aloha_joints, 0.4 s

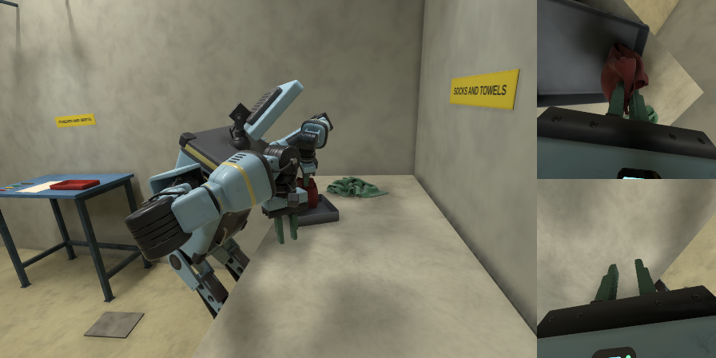R joints 135 56 -81 122 106 -103 106, 418 -246 981, 0 0 -100, -61 -79 0, 28. L joints 155 47 -102 138 -54 102 -57, 288 235 973, -21 31 -93, -53 76 38, 9. Torso joints 333. Base. Camera 702 -815 1326, -48 83 -28, 88 47 -9
[2.697, 0.818, -1.775, 2.409, -0.949, 1.772, -1.003, 0.09, 2.349, 0.978, -1.416, 2.127, 1.858, -1.789, 1.842, 0.26, 0.333, 0.000, 0.000, 0.000]

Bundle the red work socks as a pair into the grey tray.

[2.577, 0.731, -1.867, 2.391, -1.116, 1.661, -0.960, 0.04, 2.349, 0.978, -1.416, 2.126, 1.858, -1.789, 1.842, 0.26, 0.333, 0.000, 0.000, 0.000]
